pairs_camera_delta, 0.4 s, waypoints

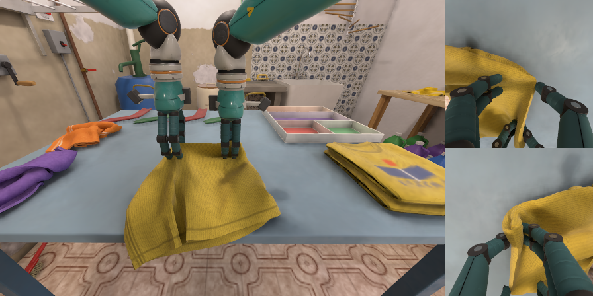R 18 6 395, 0 88 48, -1 48 -88, 4, tips 0 -13 146, 12 7 148, -12 8 148. L -108 -6 386, 0 88 48, 0 -48 88, 54, tips 0 36 146, 12 -35 147, -12 -35 147. Base. Head 0 29. Camera 247, 0 -88 -48

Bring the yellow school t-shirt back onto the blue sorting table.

R: position x=-1 y=+1 z=+24 rotation rx=+0.2 ry=+0.0 rz=+0.2 grip=-4 thumb thumb_x=+0 thumb_y=+17 thumb_z=-7 index index_x=+0 index_y=-14 index_z=-6 middle middle_x=+0 middle_y=-13 middle_z=-6 | L: position x=-1 y=+7 z=+30 rotation rx=+0.4 ry=+0.3 rz=+0.3 grip=-1 thumb thumb_x=+0 thumb_y=+0 thumb_z=+0 index index_x=+0 index_y=+0 index_z=+0 middle middle_x=+0 middle_y=+0 middle_z=+0 | base forward=+0 left=+0 turn_left=+0.0
